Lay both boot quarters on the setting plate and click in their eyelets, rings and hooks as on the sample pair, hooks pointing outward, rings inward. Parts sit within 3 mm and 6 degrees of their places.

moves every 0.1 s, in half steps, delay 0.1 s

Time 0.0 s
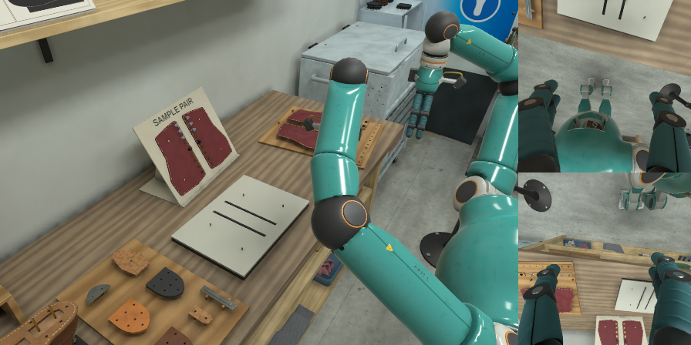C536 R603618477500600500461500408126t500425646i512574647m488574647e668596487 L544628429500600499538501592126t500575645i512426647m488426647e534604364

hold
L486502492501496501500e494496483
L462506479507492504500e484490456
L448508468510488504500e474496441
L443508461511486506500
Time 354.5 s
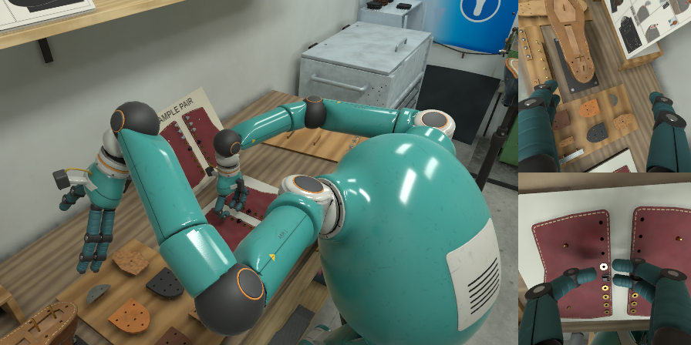C536 R480683459499600499556501583021t500480630i512518631m488519631e539627505 L421619372446582481444481580126t500575645i512426647m488426647e492607329

R543480544500512500500
R559492560500518500500
R573498574499522498500
R582498583499524498500
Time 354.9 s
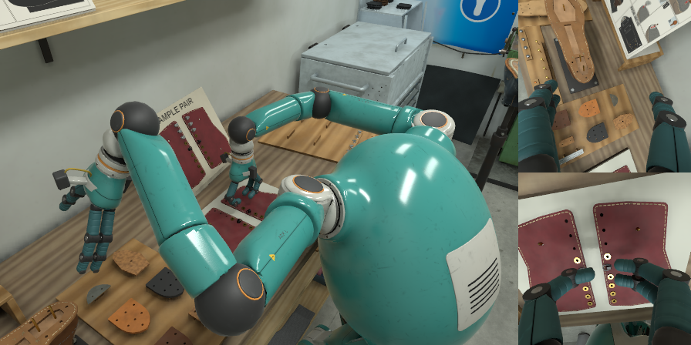C536 R491680470499600500564501577024t500479630i512520631m488520631e545625517 L421619372446582481444481581126t500575645i512426647m488426647e492607329

R586500588499524498500
R584502587501524497500
R582502588501524497500
R581500586499524498500
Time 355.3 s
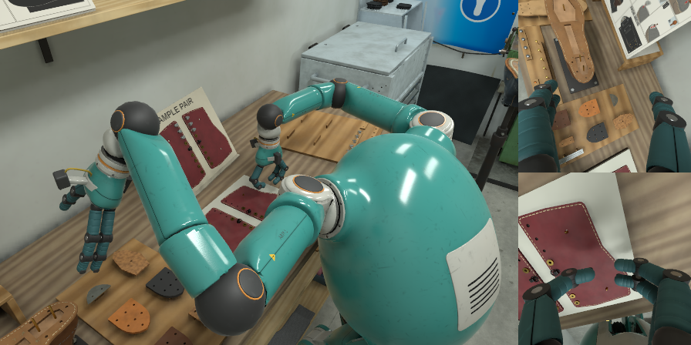C536 R509680488499600500577501564024t500479630i512520631m488520631e562626537 L421619372446582481444481581126t500575645i512426647m488426647e492607329

R586500586499524498500
R586498586500524500500
R585498585502524499500e615488542
R583500585501524497500e618484533
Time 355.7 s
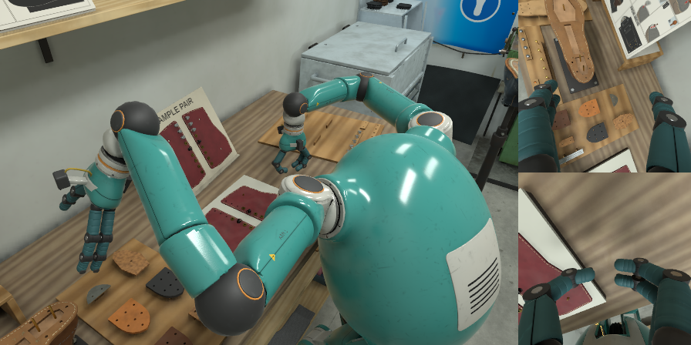C536 R528680507498600500587501549024t500479630i512520631m488520631e585627550 L421619372446582481444481581126t500575645i512426647m488426647e492607329

R585500585499524498500
R586500582499524498500
R590498581499524498500
R591500578500524500500
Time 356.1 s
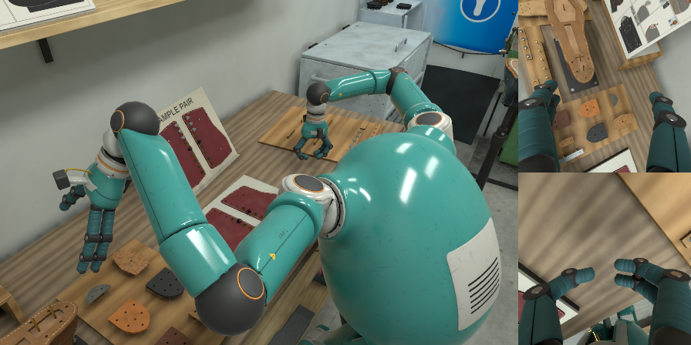C536 R549679527499600500595501530024t500479630i512520631m488520631e619623555 L421619372446582481444481581126t500575645i512426647m488426647e492606329

R597500572502524499500
R599502563501522497500
R587504548499520498500
R574508535500516500500
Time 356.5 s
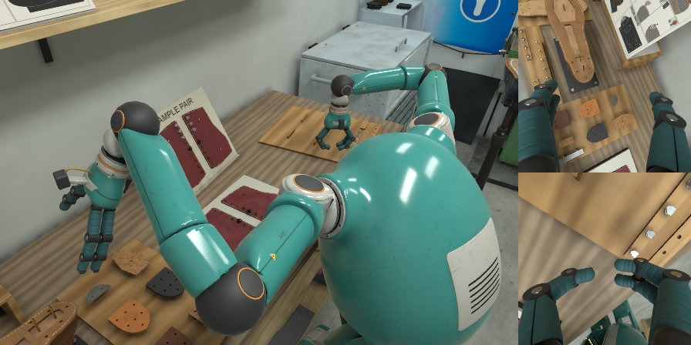C536 R567680540500600500599500515024t500479630i512520631m488520631e639619551 L421619372446582481444481581126t500575645i512426647m488426647e492606329

R550520523500512500500
R531530515500508500500
R513528508
R505520502
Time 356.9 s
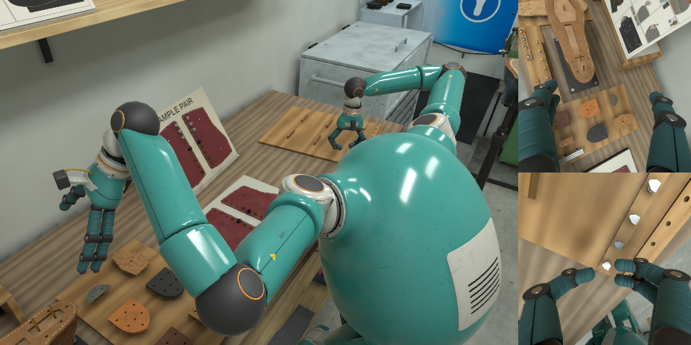C536 R577684544499600500600501507024t500479630i512520631m488520631e651616545 L421619372446582481444481580126t500575645i512426647m488426647e492606329

R499512498
R499508498
hold
hold
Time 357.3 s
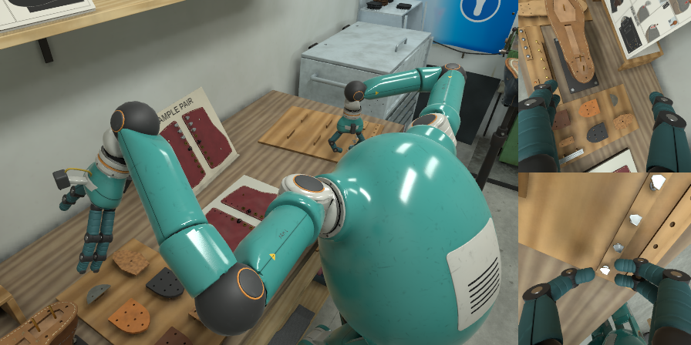C536 R577687544499600500600501507024t500479630i512520631m488520631e652617545 L421619372446582481444481580126t500575645i512426647m488426647e492606329

hold
R500506500t500502499i500499500m500499499
R500514500t500504498i500498499m500497498
R500516500t500502500i500499500m500499500
R500514500t500502499i500499499m500498499
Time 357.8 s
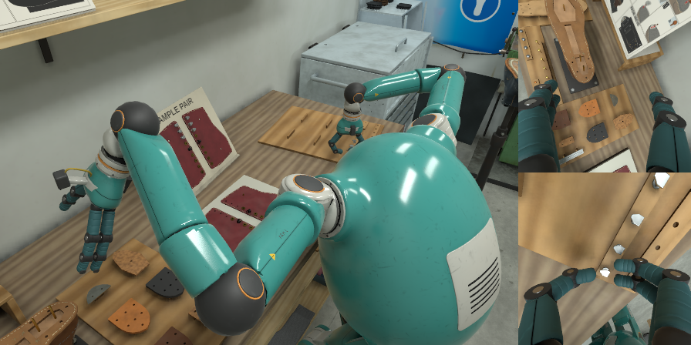C536 R577689544499600500600501507021t500481629i512519630m488519630e652618546 L421619372446582481444482581126t500575645i512426647m488426647e492606329

R500508500t500502500i500498500e494496500
R500504500t500502499i500498499
Rm500499500
R503502501t500500501i500498501m500498501
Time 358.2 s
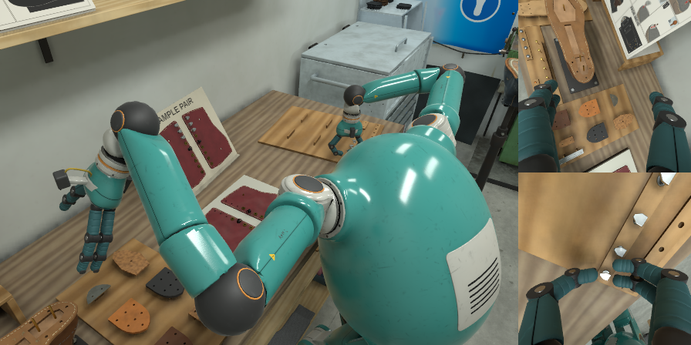C536 R577690544499600500600501507017t500483628i512518630m488518629e651618546 L421619372446582481444482581126t500575645i512426647m488426647e492607329

Rt500500501i500500501m500500501
R500500500t500502500i500498500m500499500
Rt500500501i500499500
Rt500502499i500498499m500498499
Rt500499501i500500501m500499501
hold
Rt500503501i500497501m500497501
Rt500504500i500495500m500495500
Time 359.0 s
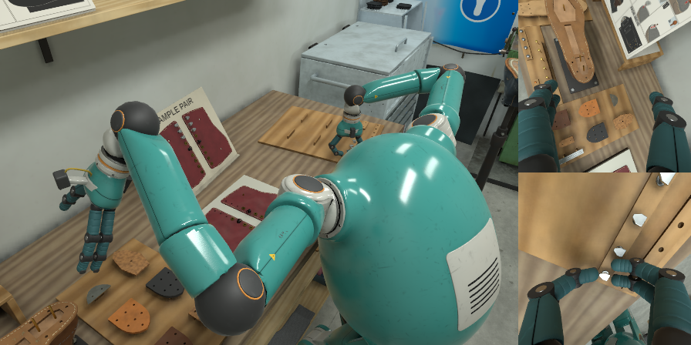C536 R578691544499600500600501507015t500483630i512516631m488516631e651618546 L421619372446582481444481580126t500575645i512426647m488426647e492607329

Rt500502499i500498499m500498499
Rt500502500i500497500m500497500
Rt500500499i500499499m500499499
Rt500502499i500498499m500498499
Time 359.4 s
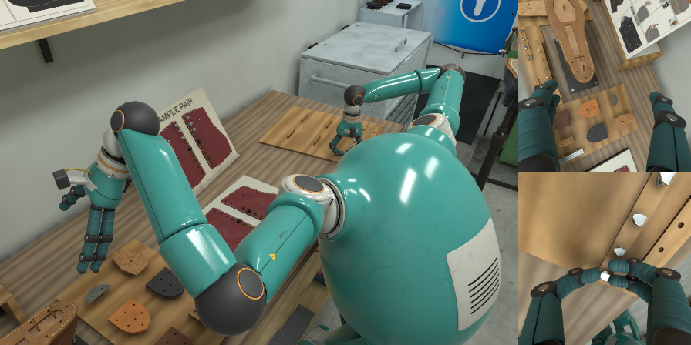C536 R578690544499600500600501507008t500487629i512512631m488512630e651618546 L421619372446582481444482580126t500575645i512426647m488426647e492607329

hold
R500498500
R500494500i500499500
R500488500m500498500
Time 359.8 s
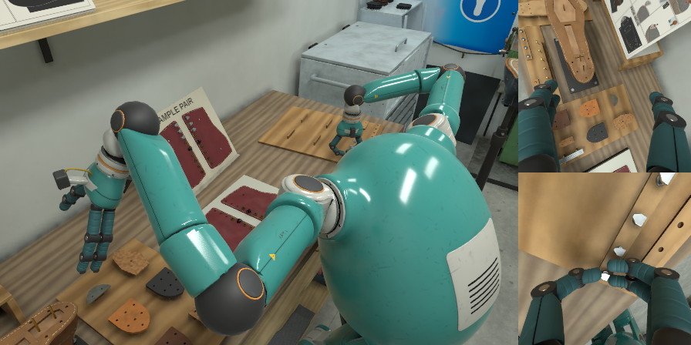C536 R578690544499600500600501507007t500488629i512511630m488512630e651618546 L421619372446582481444482580126t500575645i512426647m488426647e492607329

R500484500i500499500
R500486500
R500488500t500502500i500499500m500498499
R500492500
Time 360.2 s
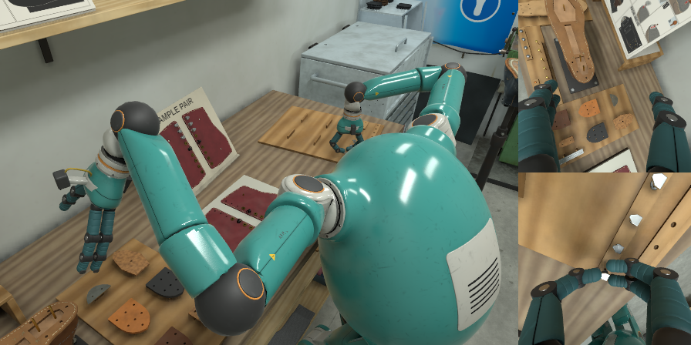C536 R578687544499600500600501507006t500488629i512510630m488512631e652616545 L421619372446582481444482580126t500575645i512426647m488426647e492607329

Rm500497499
Rt500502499i500499500
hold
R500500500
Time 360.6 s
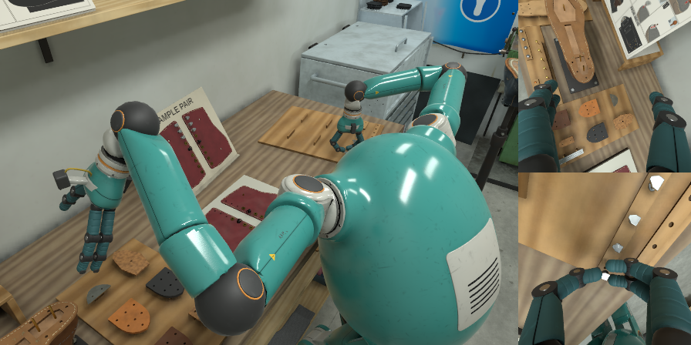C536 R578687544499600500600501507005t500488629i512509630m488512631e652616545 L421619372446582481444482580126t500575645i512426647m488426647e492607329

Rt500501499
R500496500i500501501m500498499
R500484500t500501500
R497472499t500500501
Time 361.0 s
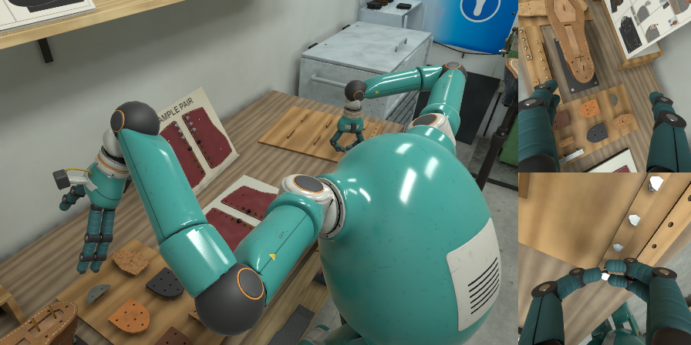C536 R578686544499600500600501507005t500488629i512509630m488512631e652616545 L421619372446582481444482580126t500575645i512426647m488426647e492607329

R487472492499506498500
R471476483500514500500
R448484465500526500500t500500499
R427492449500536500500
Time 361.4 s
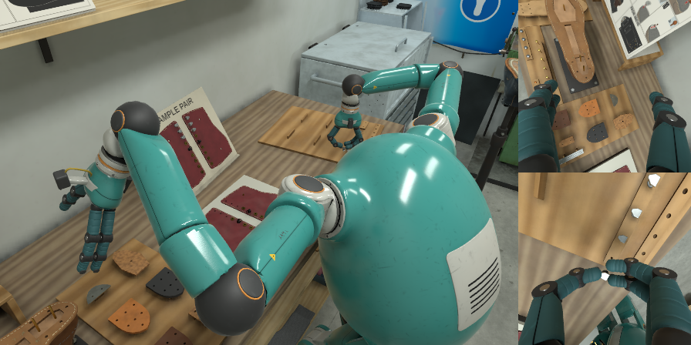C536 R573680542499600500600501500006t500487630i512510630m488511631e649616546 L421619372446582481444481580126t500575645i512426647m488426647e492607329

R410498438500544500500e392526538
R402500433500548500500e375524531
R397502430500550500500e363522521
R396502433500550500500t500501500e363518508
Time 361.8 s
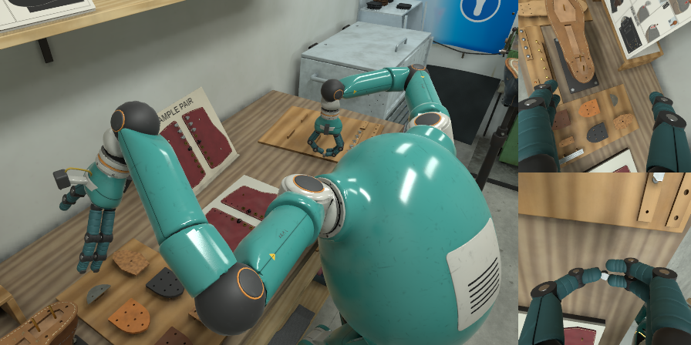C536 R553680528500600500594500467006t500487630i512510630m488511631e627621554 L421619372446582481444482580126t500575645i512426647m488426647e492606329

R398500432500550500500e366512494
R398500432500552500500e371510484
R398500434499550503500e377506471
R398500432499550503500
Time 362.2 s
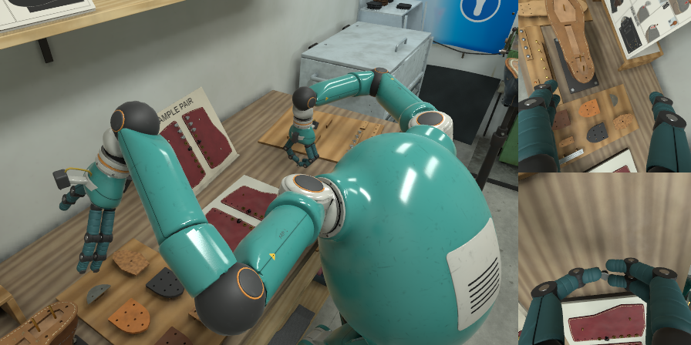C536 R527680512500600500572500431006t500487630i512510630m488511631e591625552 L421619372446582481444482580126t500575645i512426647m488426647e492606329

R398496434501550502500
R398500432500550500500
R398500432501550502500
R398500432501550502500
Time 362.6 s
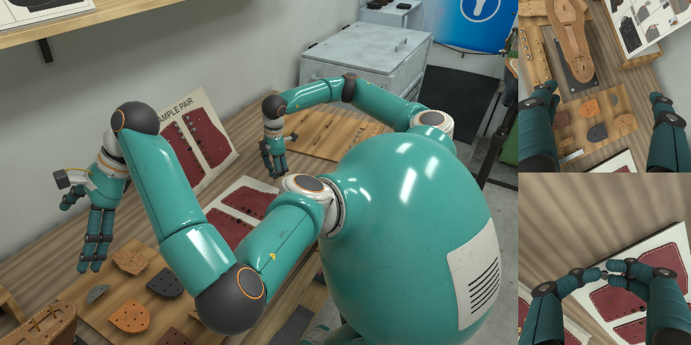C536 R508680499501600500546500411006t500487630i512510630m488511631e572625543 L421619372446582481444482580126t500575645i512426647m488426647e492606329

R398500434499550503500
R401500435499548503500
R412500444501542502500
R426502454501534502500
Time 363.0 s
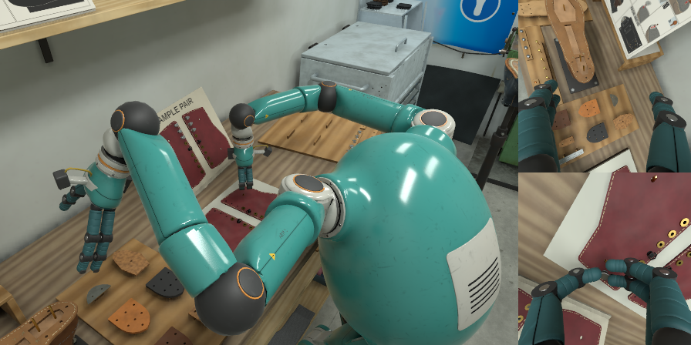C536 R486680485501600500511500401006t500487630i512510630m488511631e552624526 L421619372446582481444482580126t500575645i512426647m488426647e492606329

R451514470501524502500
R471526483499514503500
R485526493499506503500
R496520499
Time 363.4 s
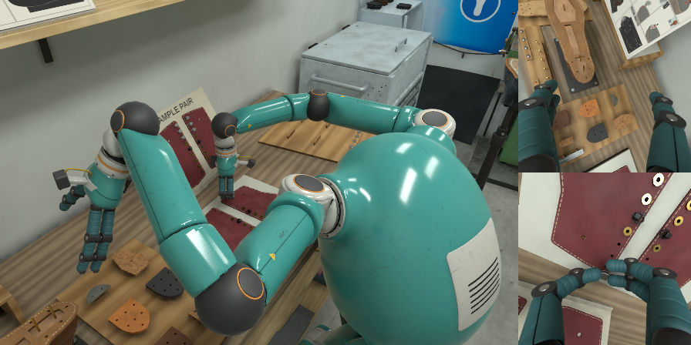C536 R476683479501600500495500400006t500487630i512510630m488511631e543625513 L421619372446582481444482581126t500575645i512426647m488426647e492606329

R500514500m500499500
R502510499
hold
hold
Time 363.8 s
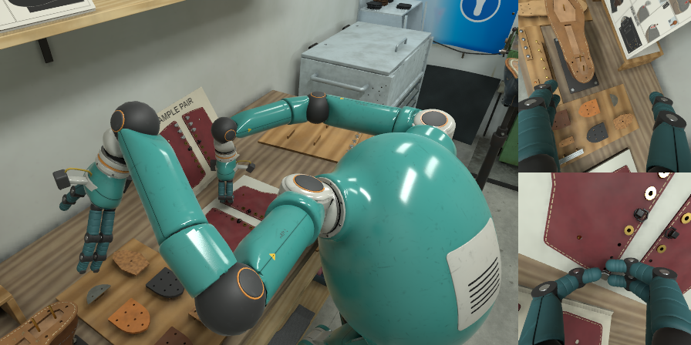C536 R476686479500600500495500400006t500487630i512510630m488511631e543627513 L421619372446582481444482581126t500575645i512426647m488426647e492606329

hold
R500502500
R498504501
R498506501
R500506500
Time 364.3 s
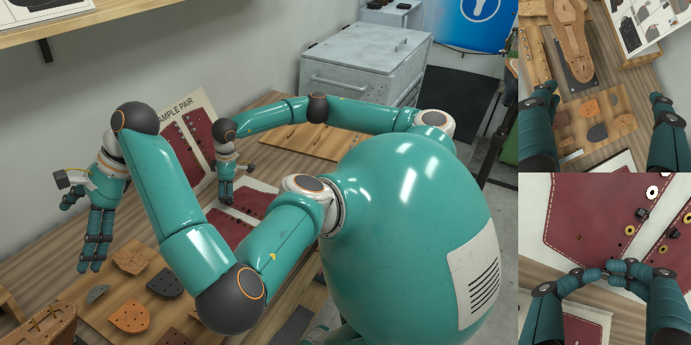C536 R476687479500600500495500400006t500487630i512510630m488511631e543628513 L421619372446582481444481580126t500575645i512426647m488426647e492606329

R500506500
hold
R500506500
hold
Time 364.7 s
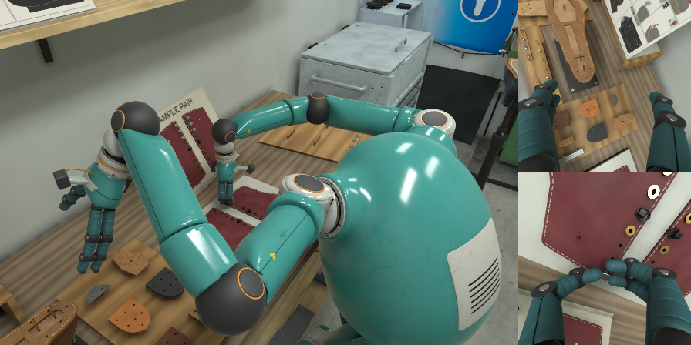C536 R476687479500600500495500400005t500488629i512510630m488511631e543628513 L421619372446582481444481580126t500575645i512426647m488426647e492606329

hold
Rm500499499
hold
hold
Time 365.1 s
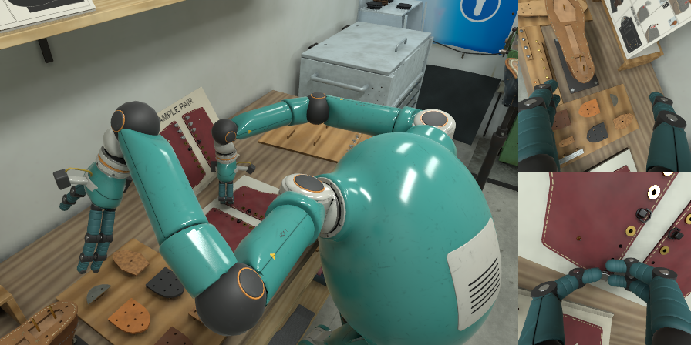C536 R476687479500600500495500400005t500488629i512510630m488511631e543628513 L421619372446582481444481580126t500575645i512426647m488426647e492606329

R498500501t500501500m500498500
R499494498i500499500
R499494498t500502499m500498499
R499496498
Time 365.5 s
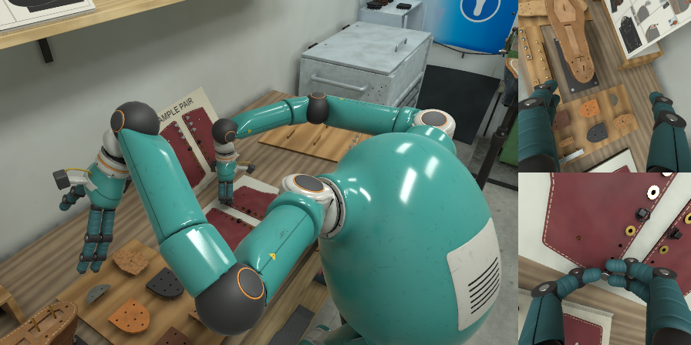C536 R476687479500600500495500400005t500488630i512509630m488511631e543628513 L421619372446582481444482580126t500575645i512426647m488426647e492606329

hold
R500500500t500501500i500501500
R500504500m500498499
R500506500
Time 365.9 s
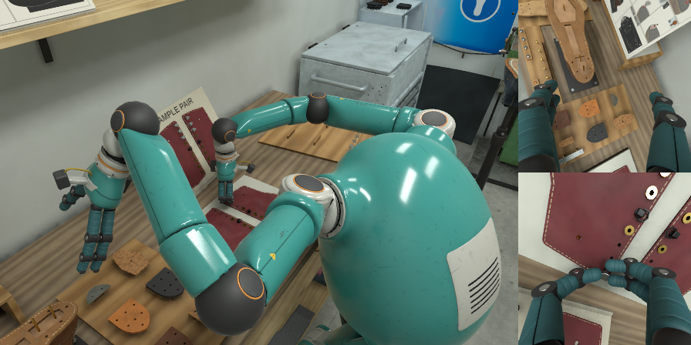C536 R476687479500600500495500400005t500488630i512509630m488511631e543628513 L421619372446582481444481580126t500575645i512426647m488426647e492606329

R500506500m500499500
R498504501
hold
R500504500
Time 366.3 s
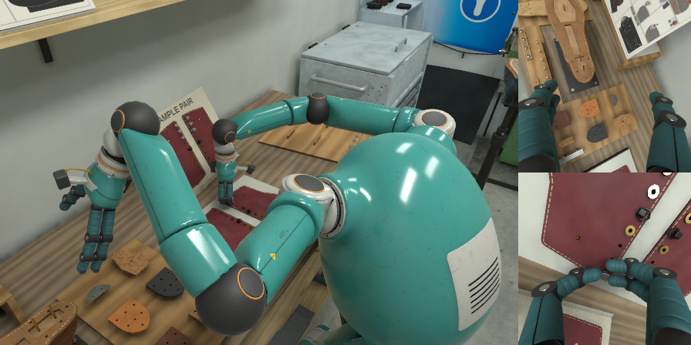C536 R476687479500600500495500400006t500488630i512510630m488511631e543628513 L421619372446582481444481580126t500575645i512426647m488426647e492606329

hold
hold
R498504501
hold
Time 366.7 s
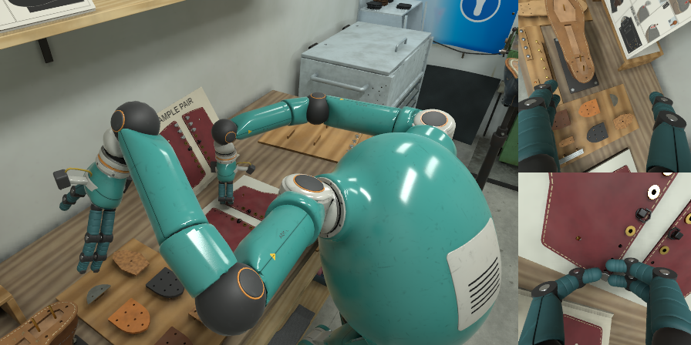C536 R476687479500600500495500400006t500488630i512510630m488511631e543628513 L421619372446582481444481580126t500575645i512426647m488426647e492606329

hold
R499498498
R499494498
R500494500
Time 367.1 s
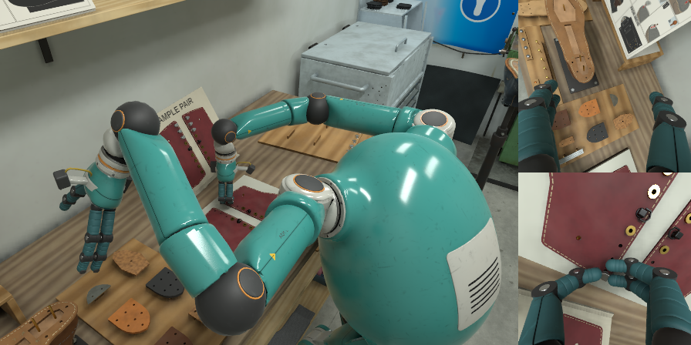C536 R476687479500600500495500400006t500488630i512510630m488511631e543628513 L421619372446582481444482580126t500575645i512426647m488426647e492606329

hold
hold
hold
R500502500
R500506500
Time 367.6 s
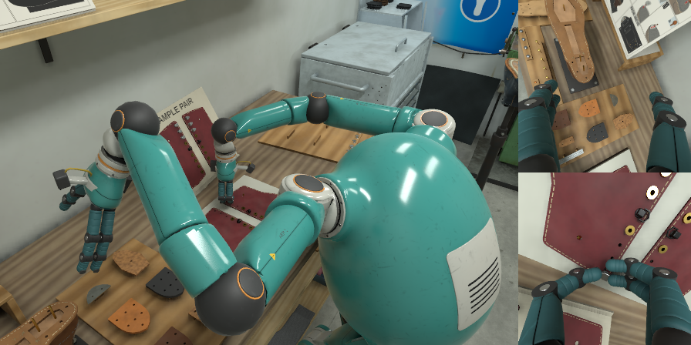C536 R476687479500600500495500400006t500488630i512510630m488511631e543628513 L421619372446582481444481580126t500575645i512426647m488426647e492606329

R500506500
R500504500
R500504500
hold
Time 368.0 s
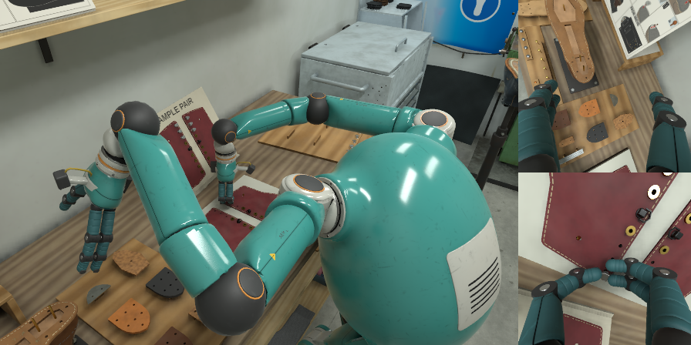C536 R476687479500600500495500400006t500488630i512510630m488511631e543628513 L421619372446582481444481580126t500575645i512426647m488426647e492606329

hold
R498498501
R498494501
R502492499
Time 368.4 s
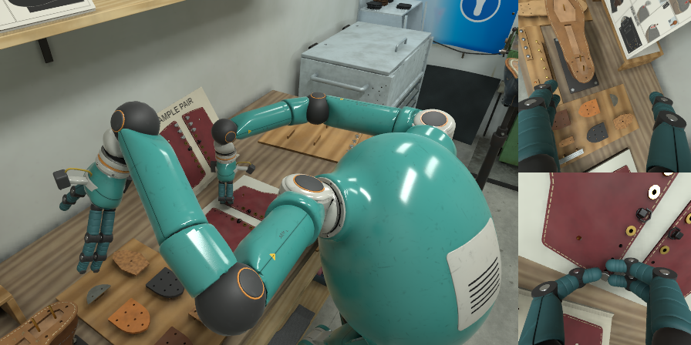C536 R476687479500600500495500400006t500488630i512510630m488511631e543628513 L421619372446582481444482580126t500575645i512426647m488426647e492606329

R504494501
hold
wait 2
R502502499
hold
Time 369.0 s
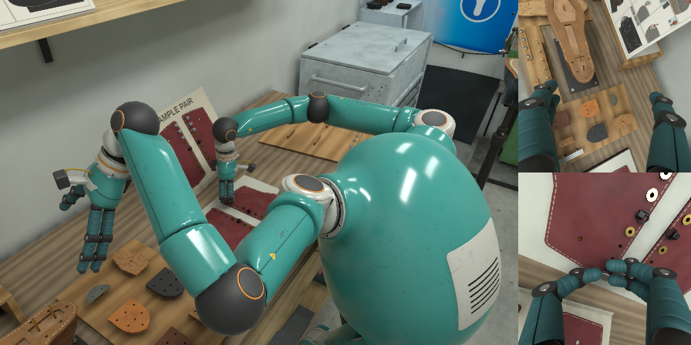C536 R476686479500600500495500400006t500488630i512510630m488511631e543627514 L421619372446582481444481580126t500575645i512426647m488426647e492606329

R503504501
R501504502
R500506500
hold
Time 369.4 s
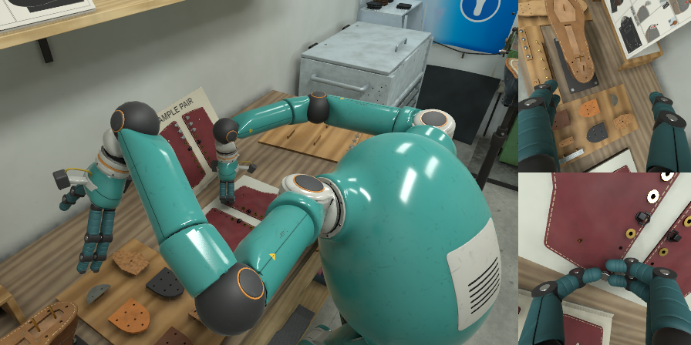C536 R477687479500600500495500400006t500488630i512510630m488511631e543628514 L421619372446582481444481580126t500575645i512426647m488426647e492606329

R500504500
R500504500
hold
hold
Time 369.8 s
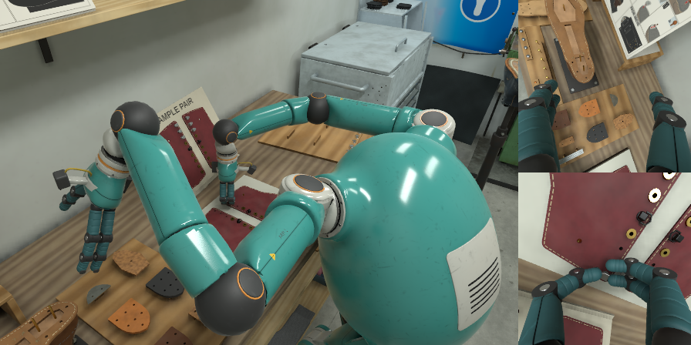C536 R477688479500600500495500400006t500488630i512510630m488511631e543628514 L421619372446582481444481580126t500575645i512426647m488426647e492606329

hold
R497502499500504500500
R497504499500506500500
R497504499t500500499m500499500
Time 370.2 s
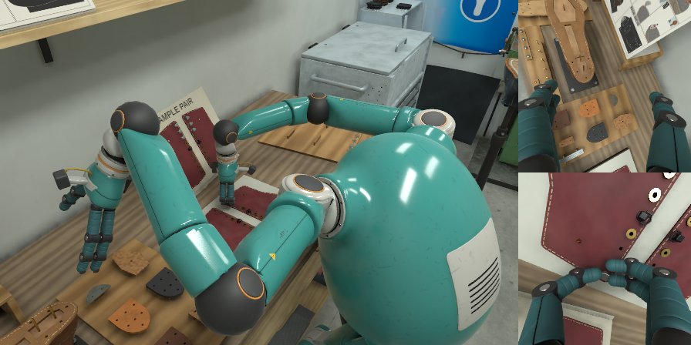C536 R477688479500600500494500400006t500488630i512510630m488511631e543628514 L421619372446582481444481580126t500575645i512426647m488426647e492606329

Rt500499500i500501500m500501500
Rt500497500i500503500m500502500
Rt500496501i500504500m500504500
Rt500495500i500505500m500505500
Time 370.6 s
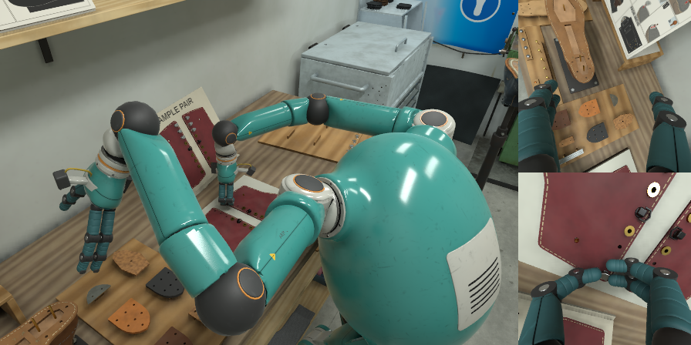C536 R476689479500600500492500400007t500487630i512511630m488512631e543629513 L421619372446582481444481580126t500575645i512426647m488426647e492606329

Ri500505500
hold
hold
hold
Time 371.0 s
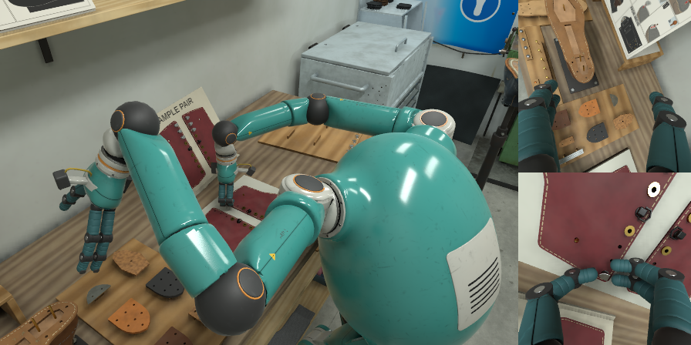C536 R476689479500600500493500400017t500482629i512516630m488517631e543629513 L421619372446582481444482580126t500575645i512426647m488426647e492606329

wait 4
R500494500t500501500i500499500m500499499
R500488500
R500488500500494500500
R501492502500488500500
